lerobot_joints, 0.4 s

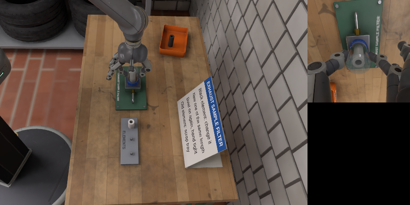R joints -66 54 -42 92 27 61 159, 533 368 964, -1 0 -100, -98 -22 1, 39, tips 0 -33 175, 30 95 176, 0 29 178, -30 95 176. Torso joints 871. Camera 764 -289 1824, -10 53 -84, 95 29 7
{"j1.pos": -66.5, "j2.pos": 53.8, "j3.pos": -41.7, "j4.pos": 91.6, "j5.pos": 26.9, "j6.pos": 60.9, "j7.pos": 159.4, "grip.pos": 25, "thumb_x.pos": 0.0, "thumb_y.pos": -32.7, "thumb_z.pos": 175.1, "index_x.pos": 30.3, "index_y.pos": 94.6, "index_z.pos": 176.0, "middle_x.pos": 0.0, "middle_y.pos": 29.2, "middle_z.pos": 177.8, "ring_x.pos": -30.3, "ring_y.pos": 94.9, "ring_z.pos": 176.0, "t1.pos": 871.1}

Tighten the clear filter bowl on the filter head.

{"j1.pos": -67.1, "j2.pos": 53.6, "j3.pos": -42.5, "j4.pos": 91.9, "j5.pos": 27.0, "j6.pos": 61.3, "j7.pos": 161.2, "grip.pos": 16, "thumb_x.pos": 0.0, "thumb_y.pos": -4.5, "thumb_z.pos": 164.4, "index_x.pos": 30.3, "index_y.pos": 94.3, "index_z.pos": 176.2, "middle_x.pos": 0.0, "middle_y.pos": -13.8, "middle_z.pos": 157.9, "ring_x.pos": -30.3, "ring_y.pos": 94.8, "ring_z.pos": 176.1, "t1.pos": 871.4}
